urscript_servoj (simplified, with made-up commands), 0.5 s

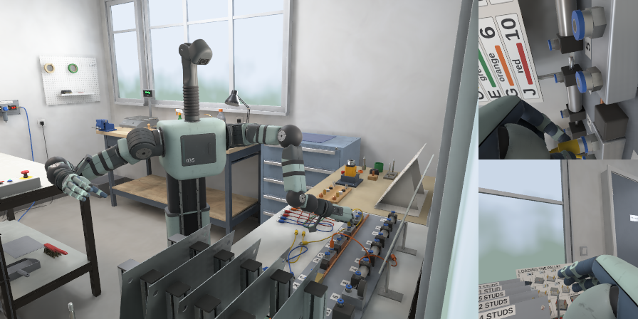R joints 144 123 59 120 35 -11 -52, 446 -392 321, 56 72 -41, 81 -37 45, 81, tips 13 -10 103, 18 89 104, 3 90 105, -11 90 102. L joints 102 14 9 88 72 21 11, 466 489 70, -32 71 -62, -81 -55 -21, 1, tips 8 -30 104, 13 -49 106, 6 -38 53, -8 -37 47. Torso joints 791. Base. Camera 1384 -378 632, -89 39 -25, 40 91 -1
right: servoj([2.5173, 2.1497, 1.0385, 2.0954, 0.6114, -0.1951, -0.9128])
right: rq_move(0)
right: set_thumb([0.013, -0.010, 0.103])
right: set_index([0.018, 0.089, 0.104])
right: set_middle([0.003, 0.090, 0.105])
right: set_ring([-0.011, 0.090, 0.102])
left: servoj([1.7861, 0.2459, 0.1576, 1.5407, 1.2622, 0.3578, 0.1928])
left: rq_move(252)
left: set_thumb([0.008, -0.030, 0.104])
left: set_index([0.013, -0.049, 0.106])
left: set_middle([0.006, -0.038, 0.053])
left: set_ring([-0.008, -0.037, 0.047])
set_torso([0.791])
set_base([0.000, 0.000, 0.0000])

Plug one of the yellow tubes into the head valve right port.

right: servoj([2.5168, 2.1497, 1.0440, 2.0934, 0.6148, -0.1987, -0.9107])
left: servoj([1.8168, 0.2096, 0.1154, 1.5730, 1.2234, 0.3142, 0.2085])
left: rq_move(247)
left: set_thumb([0.008, -0.029, 0.104])
left: set_index([0.013, -0.050, 0.106])
set_torso([0.790])
set_base([0.000, 0.000, 0.0002])
